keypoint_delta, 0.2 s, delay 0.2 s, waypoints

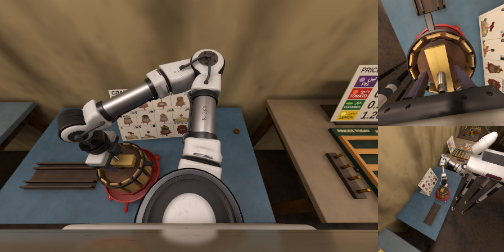R -273 484 187, 0 100 0, 0 0 100, 64. Base. Head 0 54. Camera 1466, 0 81 58, 100 0 0

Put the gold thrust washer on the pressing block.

R521459510501500500500500500 B500500500
